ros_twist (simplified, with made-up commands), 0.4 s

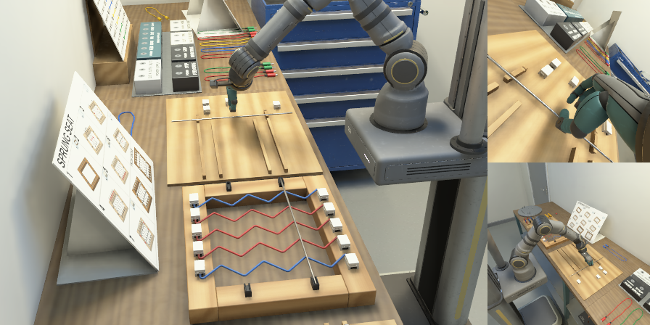R 487 -175 44, 7 -5 -100, 0 -100 5, 7, tips 15 26 91, 15 53 92, 6 37 63. Base. Camera 621 1302 743, -10 -86 -51, -99 12 -2

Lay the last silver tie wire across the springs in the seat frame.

twist: {linear: {x: -0.002, y: 0.001, z: -0.024}, angular: {x: 0.00, y: -0.24, z: 0.00}}
gripper: {position: 0.007}
thumb: {thumb_x: 0.000, thumb_y: 0.000, thumb_z: 0.000}
index: {index_x: 0.000, index_y: 0.000, index_z: 0.000}
middle: {middle_x: 0.000, middle_y: 0.000, middle_z: 0.000}
cmd_vel: {linear: {x: 0.000, y: 0.000}, angular: {z: 0.000}}
